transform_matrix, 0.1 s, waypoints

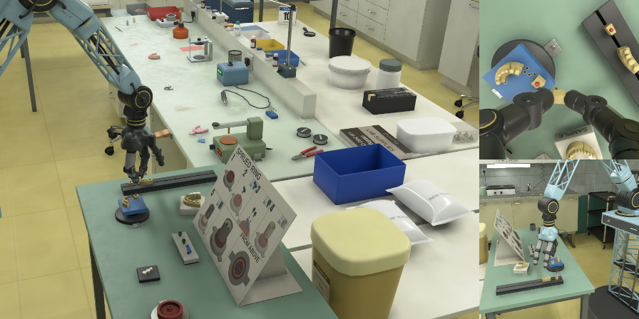R 643 -16 970, -2 -1 -100, 85 52 -2, 10, tips 0 -18 176, 30 106 170, 0 15 178, -30 106 170. Camera -193 -1585 1974, 55 69 -47, 79 -61 3
matrix: -0.521 0.853 -0.020 0.643 0.854 0.521 -0.007 -0.016 0.005 -0.021 -1.000 0.970; gripper: 0.010; thumb: 0.000 -0.018 0.176; index: 0.030 0.106 0.170; middle: 0.000 0.015 0.178; ring: -0.030 0.106 0.170

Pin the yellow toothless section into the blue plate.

matrix: -0.864 0.503 -0.019 0.620 0.503 0.864 -0.015 -0.026 0.008 -0.023 -1.000 0.967; gripper: 0.000; thumb: 0.000 -0.014 0.174; index: 0.030 0.105 0.171; middle: 0.000 0.009 0.176
